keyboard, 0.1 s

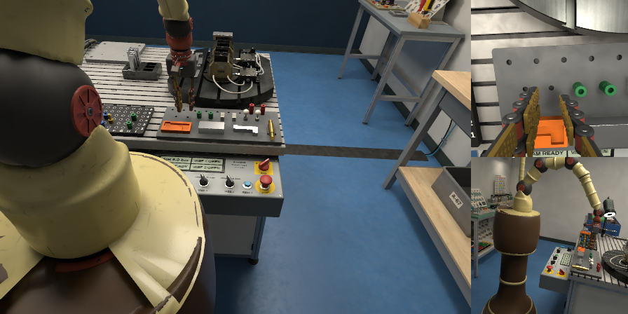R -159 531 856, 0 100 0, 100 0 -3, 28. Base. Camera 1505, 3 67 74, 100 -4 0

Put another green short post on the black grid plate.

> d9 w1
